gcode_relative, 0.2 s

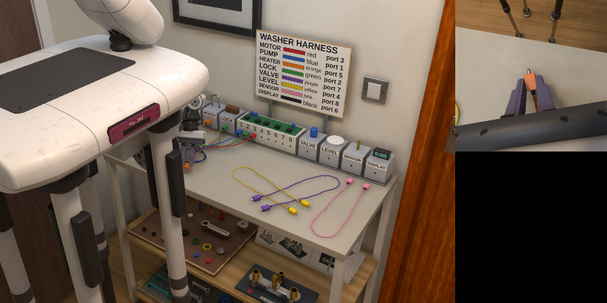R 546 151 39, -43 -19 -88, -41 91 0, 17. Base. Camera -544 -790 965, 70 49 -52, 57 -82 -1

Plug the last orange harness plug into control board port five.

G91 G1 X10.2 Y-4.8 Z23.0 A0.1 B0.2 C3.8 S0.0
